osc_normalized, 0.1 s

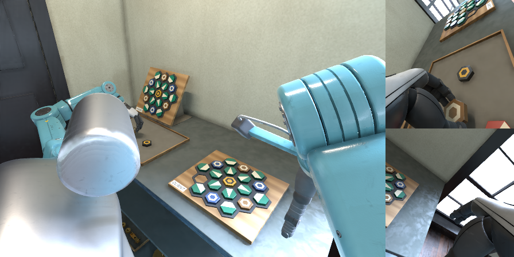R 482 -297 296, 0 0 -100, 100 0 0, 96, tips 15 -12 123, 21 106 124, 4 106 125. L 472 558 58, 0 0 -100, -77 64 0, 39, tips 15 -20 124, 21 -74 125, 4 -74 125. Base. Camera 199 -374 550, 51 73 -46, 83 -56 3

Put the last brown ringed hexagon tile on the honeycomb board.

[0.000, 0.000, 0.000, 0.000, 0.000, 0.000, -1.00, 0.000, 0.000, 0.000, 0.000, 0.000, 0.000, 0.000, 0.000, 0.000, 0.021, -0.113, 0.015, 0.002, 0.001, 0.027, 0.49, 0.000, 0.000, 0.000, 0.000, 0.000, 0.000, 0.000, 0.000, 0.000, 0.000, 0.000, 0.000]
